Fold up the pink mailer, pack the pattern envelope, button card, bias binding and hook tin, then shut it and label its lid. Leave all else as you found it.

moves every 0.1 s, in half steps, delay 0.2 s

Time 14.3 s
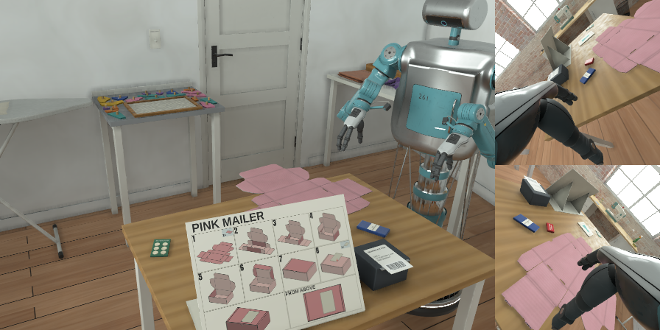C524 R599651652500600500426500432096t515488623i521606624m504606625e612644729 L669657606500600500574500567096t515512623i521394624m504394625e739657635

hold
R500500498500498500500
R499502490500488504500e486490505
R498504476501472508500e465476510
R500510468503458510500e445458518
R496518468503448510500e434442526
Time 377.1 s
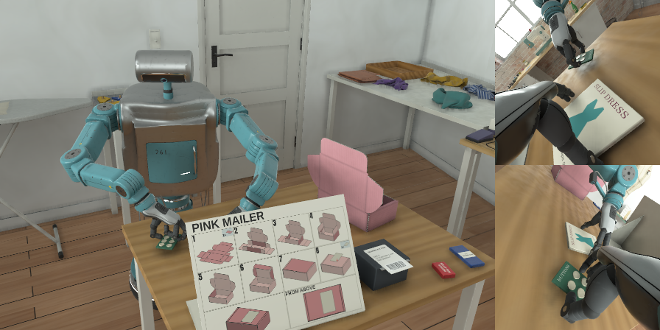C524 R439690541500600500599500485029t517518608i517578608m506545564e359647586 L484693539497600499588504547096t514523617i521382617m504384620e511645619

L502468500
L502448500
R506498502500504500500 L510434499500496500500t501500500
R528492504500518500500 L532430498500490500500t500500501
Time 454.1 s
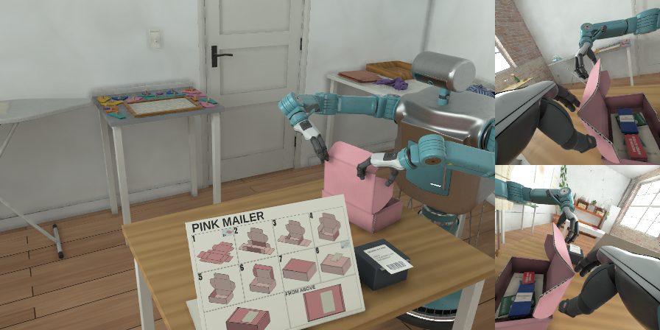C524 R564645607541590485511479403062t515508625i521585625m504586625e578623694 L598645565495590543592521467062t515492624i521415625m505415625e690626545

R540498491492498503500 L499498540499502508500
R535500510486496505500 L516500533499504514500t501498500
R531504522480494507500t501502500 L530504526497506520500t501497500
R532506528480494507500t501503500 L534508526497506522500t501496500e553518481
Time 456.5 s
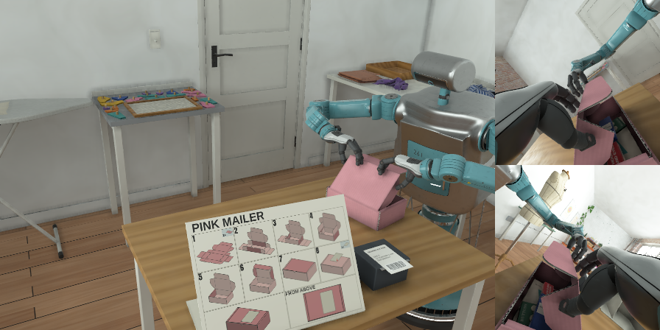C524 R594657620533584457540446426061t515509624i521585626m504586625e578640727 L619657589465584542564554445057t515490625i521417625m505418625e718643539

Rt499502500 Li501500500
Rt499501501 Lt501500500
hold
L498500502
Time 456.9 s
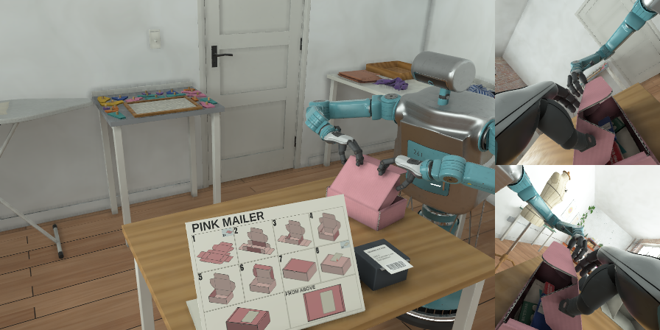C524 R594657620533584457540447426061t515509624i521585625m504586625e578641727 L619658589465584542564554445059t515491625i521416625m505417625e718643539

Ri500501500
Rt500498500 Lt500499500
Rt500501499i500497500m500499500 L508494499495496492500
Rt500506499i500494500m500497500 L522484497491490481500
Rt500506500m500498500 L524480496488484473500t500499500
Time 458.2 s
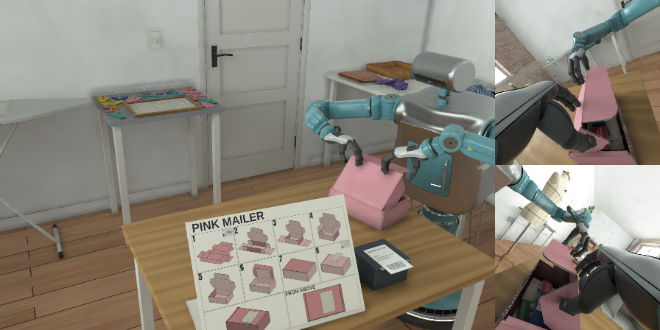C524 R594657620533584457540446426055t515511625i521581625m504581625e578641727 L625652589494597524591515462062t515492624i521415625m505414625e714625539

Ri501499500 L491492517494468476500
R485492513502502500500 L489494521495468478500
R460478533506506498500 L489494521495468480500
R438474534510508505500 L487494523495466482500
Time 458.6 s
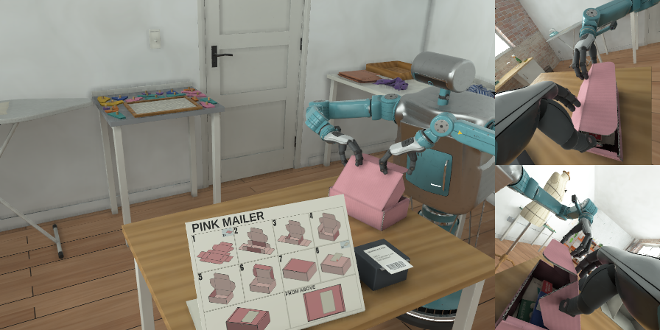C524 R594657620533584457540446426057t515509625i521581625m504582625e578641727 L624650592507598520598497483062t515492624i521415625m505414625e706617541

R427480517515504517500t500499500i500505500m500504500e495460490 L486496527495466482500
R431490494518500527500 L482498529493464484500
R441498480518496531500 L480500531491464489500
R448506473518494533500 L476502536490464493500e449458541
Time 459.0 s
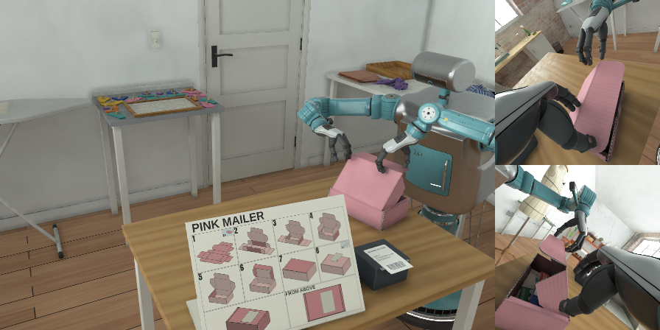C524 R583653626527588462539454420058t515509625i522581625m504582625e578636728 L622649597516597519598483508062t515492624i521415625m505414625e696610545

R452510469518494535500 L473502540490464493500i500499500
R459518463516494533500 L469502544490464495500
R467534454514494531500 L469504546488464497500
R487554447512494525500 L467506544488466497500
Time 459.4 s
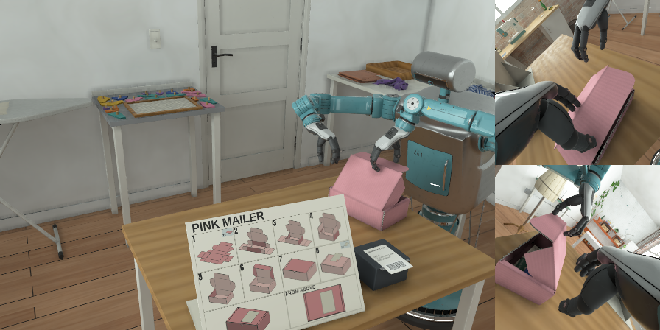C524 R570654621507597476551475417062t515508625i522585625m504585625e576629716 L617649604518597517591477535063t515492624i521414625m505414625e685601554

R512568445 L467506544490472499500i500501500
R527570452e504520468 L474506534494482500500
R526556464500500502500 L489504517498492500500
R519534477 L498500504i500501500
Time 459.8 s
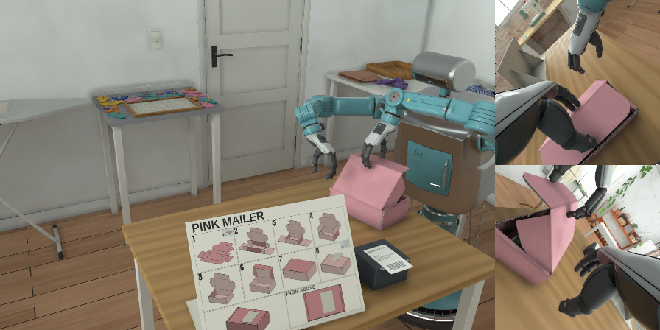C524 R566665611492598484557491418062t515508625i522585625m504585625e576630703 L610650613517598513579479558064t515492624i521413625m504414625e672596568

R507516490
Li500502501m499501501
hold
hold
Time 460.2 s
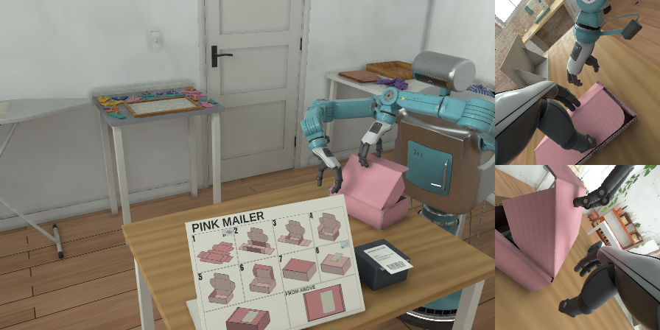C524 R570673606491598484557492418062t515508625i522585625m504585625e576632700 L609650615516598512576480561064t515492624i521414625m505414625e670596571

R510512503 Li500502500
R523534509500498500500 Lm500501500
R525540512
R519530513 Li500501499m500501499
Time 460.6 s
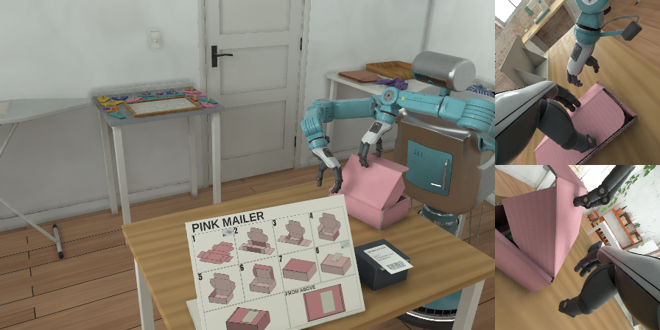C524 R571674606491598484557492418062t515508625i522585625m504585625e576633700 L609650616516598512577480561063t515492624i521415626m504414626e670596571

R513516509 L500502502496498506500
L500502504491498513500
L505506508483498519500
R500500502 L507514508479498523500i500499500m500499500e501478518
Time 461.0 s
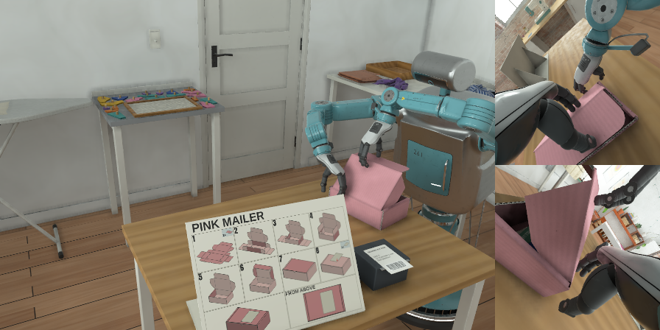C524 R575681608491598484558492419062t515508625i522585625m504585625e576636704 L609650616515598512576481562062t515492624i521415625m504415625e670595571

L509522507478500526500
L509528507478500528500t500499500
L506532506480500525500
L504534504481500523500
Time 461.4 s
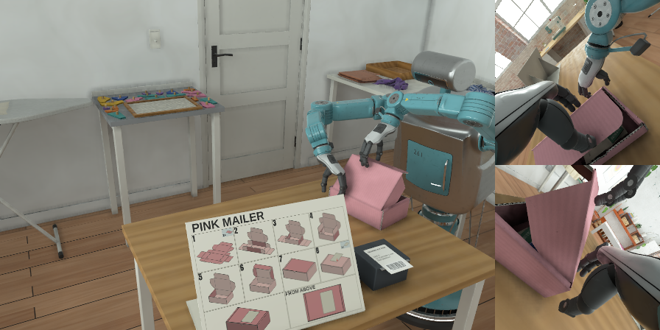C524 R575681608491598484558492419062t515508625i521586625m504585625e576636704 L609653616498600498577503564062t515492624i521415625m504415625e670592574

L502534502483500521500
L500534500485500517500
L496534496487500513500t501499500
L494534494491500511500
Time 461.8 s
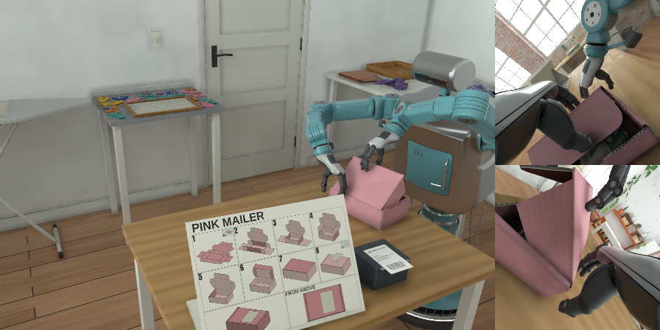C524 R575681608491598484558492419062t515508625i521586625m504585625e576636704 L610659617480597484575525561062t515492624i521415625m504414625e667592579

L494530494493500509500t501499500
L496526496494500506500
L498518498
hold
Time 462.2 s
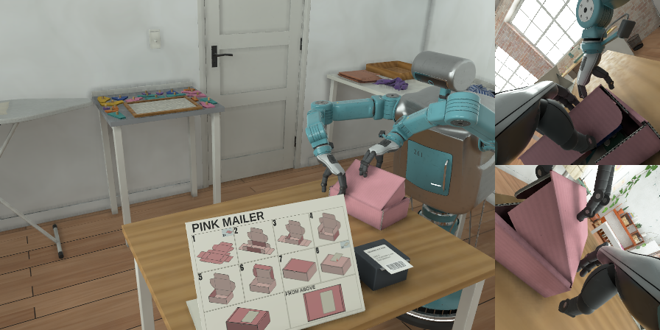C524 R575681608491598484558492419062t515508625i521586625m504585625e576636704 L609666616472593478572535559063t515493624i521415625m504414625e663595582

Lt501497500
hold
Li500500501
L500506498498500500500t501496501e496512496
L502512500498500502500e491522493
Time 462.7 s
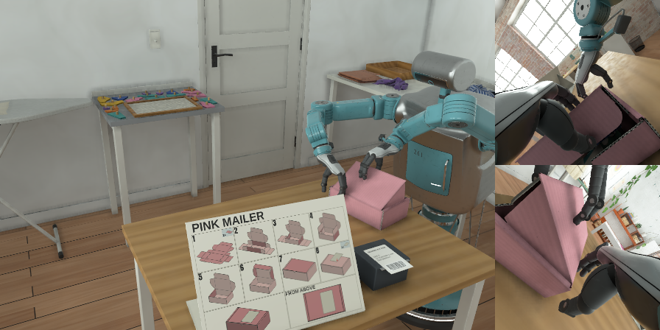C524 R575681608491598484558492419062t515508625i521586625m504585625e576636704 L608668616471593476572537559064t515493624i521415625m504414625e661596583

L502516502500500500500t501496501e491524489
R500500500i500500501 L502512502504500496500e495526484
L502512500505498492500m501501501
L504514502505498492500t501495500
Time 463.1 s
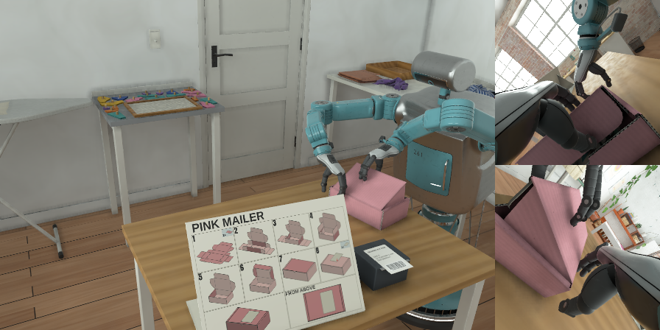C524 R575680608491598484558492419062t515508625i521586625m504585625e576636704 L609669617470592476572538558065t515493625i521413626m504413625e660599582

Ri500499500 L504512502511500487500
L502510502519500477500t501495499i500502499m500503500
Ri500499499 L500508500524500470500t500498499i500503499
L500506500526500468500t499502500m500504500
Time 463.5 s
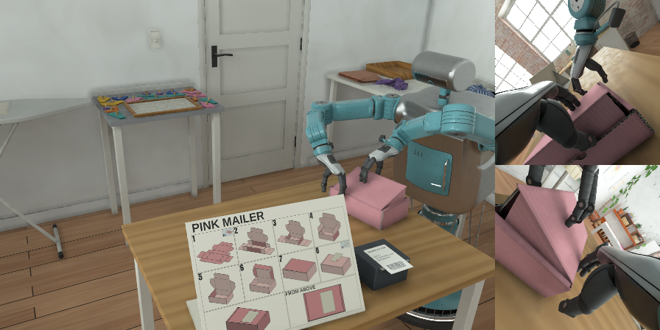C524 R575681608491598484558492419063t515508625i521586626m504585625e576636704 L610671617477596482574529560062t516490625i521413626m504412626e660602579

L502504500524500470500t499504500i500500501
L504504504524500472500i500499500
L506508504521500477500i500499500m500504500
L504514504513500485500
